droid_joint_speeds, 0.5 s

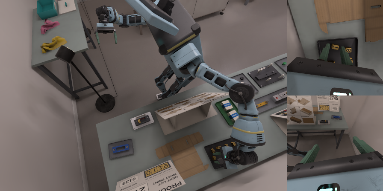R joints 86 40 -29 111 -77 79 -39, 481 -114 321, 14 86 -50, 95 2 31, 110. L joints 84 122 -109 66 -34 60 -98, 49 795 34, 28 -9 -96, -31 -95 0, 34. Torso joints 433. Base. Camera 416 710 988, -7 -45 -89, -95 30 -8

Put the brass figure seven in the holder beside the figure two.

[0.00, 0.00, 0.00, 0.00, 0.00, 0.00, 0.00, 0.00, 0.00, 0.01, 0.00, 0.01, 0.00, -0.01, 0.00, 0.89, 0.000, 0.000, 0.000, 0.000]
